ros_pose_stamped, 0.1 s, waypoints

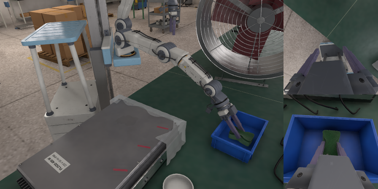R 768 -768 35, 44 -49 -75, -76 -66 -1, 39. L 617 -13 321, 0 0 -100, 0 -100 0, 80. Camera 280 -1415 698, 6 85 -53, 99 -10 -5
right_pose: {position: {x: 0.7680, y: -0.7684, z: 0.0346}, orientation: {x: 0.851, y: -0.391, z: 0.321, w: 0.141}}
right_gripper: {position: 0.0387}
left_pose: {position: {x: 0.6169, y: -0.0128, z: 0.3206}, orientation: {x: 1.000, y: 0.000, z: 0.000, w: 0.000}}
left_gripper: {position: 0.0800}

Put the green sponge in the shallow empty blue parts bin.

right_pose: {position: {x: 0.7673, y: -0.7678, z: 0.0332}, orientation: {x: 0.852, y: -0.391, z: 0.320, w: 0.140}}
right_gripper: {position: 0.0377}
left_pose: {position: {x: 0.6179, y: -0.0136, z: 0.3193}, orientation: {x: 1.000, y: 0.000, z: 0.000, w: 0.000}}
